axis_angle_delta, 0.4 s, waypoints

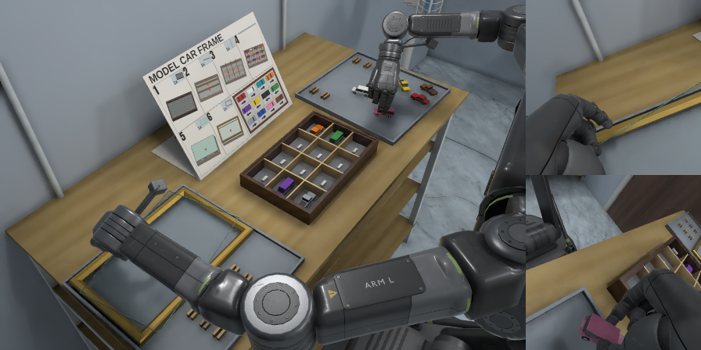R 391 -371 75, 0 0 -100, -27 96 0, 6, tips 15 30 124, 16 59 125, 6 44 68, -10 40 60, -21 40 54. L 670 352 96, -2 -31 -95, -100 5 0, 55, tips 15 1 124, 15 -94 125, 6 -44 74, -10 -40 66, -22 -39 60. Base. Camera 129 701 868, 38 -60 -71, -85 -52 -1

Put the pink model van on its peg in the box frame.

right position: 3.9 6.7 0.1; rotation: 0.00 0.00 -1.00 37.4; gripper: 0.0; thumb: 0.1 1.4 -0.4; index: 0.2 -1.3 -0.5; middle: 0.0 0.0 -0.4; ring: 0.0 0.1 -0.3; little: 0.0 0.1 -0.3
left position: 0.0 0.0 0.0; gripper: 5.5; thumb: 0.0 0.0 0.0; index: 0.0 0.0 0.0; middle: 0.0 0.0 -0.1; ring: 0.0 0.0 0.0; little: 0.0 0.0 0.0
base: 0.0 0.0 0.0
